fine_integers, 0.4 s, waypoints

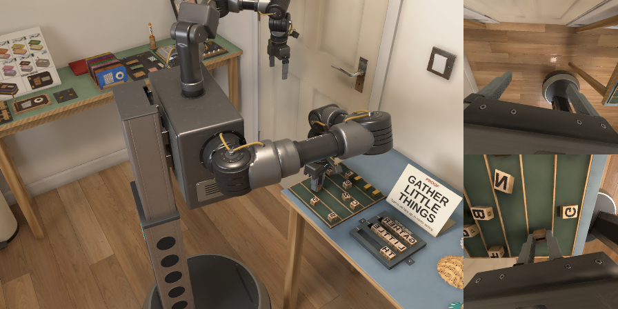R 445 -70 27, 1 0 -100, -92 -39 0, 23. L 524 426 225, 0 0 -100, 0 -100 0, 110. Base. Camera -189 -1001 1070, 25 73 -63, 93 -36 -4
44535,-7006,2700,-26160,17376,-88,2286,52429,42637,22479,31414,7,-15,11000,0,0,0

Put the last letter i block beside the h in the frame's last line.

44967,-9789,6269,-26075,17500,-89,0,52309,42699,22560,31416,7,-8,11000,-15,0,13
